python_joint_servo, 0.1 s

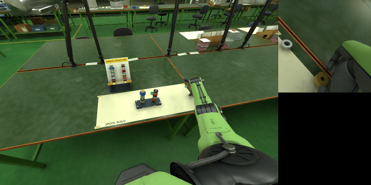R joints 37 40 39 -62 58, 520 -639 12, 0 0 -100, 20 -98 0, 22, tips 17 21 106, 17 73 107, 6 44 74, -10 40 66. Torso joints 649. Base. Head -18 48. Camera 125 -25 663, 64 -21 -74, -31 -95 0
arm.servo_j([0.641, 0.694, 0.684, -1.076, 1.015])
arm.gripper.move(0.022)
arm.move_thumb(0.017, 0.021, 0.106)
arm.move_index(0.017, 0.073, 0.107)
arm.move_middle(0.006, 0.044, 0.074)
arm.move_ring(-0.010, 0.040, 0.066)
torso.move(0.649)
base.move(0.000, 0.000, 0.000)
head.move(-0.316, 0.836)

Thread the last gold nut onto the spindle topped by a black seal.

arm.servo_j([0.643, 0.689, 0.658, -1.031, 0.999])
arm.gripper.move(0.016)
arm.move_thumb(0.017, 0.026, 0.106)
arm.move_index(0.017, 0.069, 0.107)
head.move(-0.314, 0.834)
